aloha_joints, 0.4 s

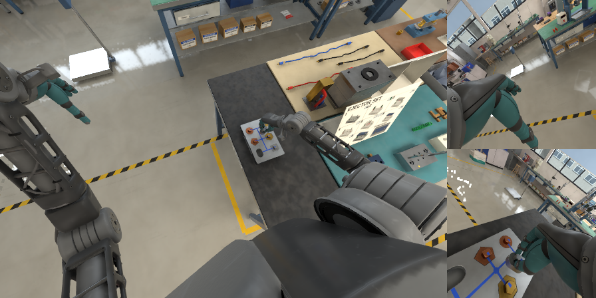R joints -38 39 16 117 41 -45 0, 361 -423 97, 0 0 -100, 99 10 0, 9, tips 15 33 124, 23 58 125, 6 57 125, -10 43 56. L joints 56 8 -19 92 14 -107 20, 641 154 478, 0 0 -100, -100 0 0, 96, tips 15 12 123, 21 -106 124, 4 -106 125, -13 -107 122. Torso joints 550. Base. Camera 202 -30 835, 25 -18 -95, -59 -81 0
[0.976, 0.134, -0.336, 1.609, 0.240, -1.875, 0.356, 1.00, 0.015, 0.012, 0.123, 0.021, -0.106, 0.124, 0.004, -0.106, 0.125, -0.013, -0.107, 0.122, -0.658, 0.684, 0.278, 2.036, 0.713, -0.794, -0.008, 0.09, 0.015, 0.033, 0.124, 0.023, 0.058, 0.125, 0.006, 0.057, 0.125, -0.010, 0.043, 0.056, 0.550, 0.000, 0.000, 0.000]

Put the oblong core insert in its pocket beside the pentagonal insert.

[0.976, 0.134, -0.337, 1.609, 0.240, -1.875, 0.356, 1.00, 0.015, 0.012, 0.123, 0.021, -0.106, 0.124, 0.004, -0.106, 0.125, -0.013, -0.107, 0.122, -0.763, 0.841, 0.267, 2.042, 0.974, -0.690, -0.270, 0.00, 0.015, 0.042, 0.121, 0.023, 0.054, 0.124, 0.006, 0.052, 0.123, -0.010, 0.043, 0.056, 0.550, 0.000, 0.000, 0.000]
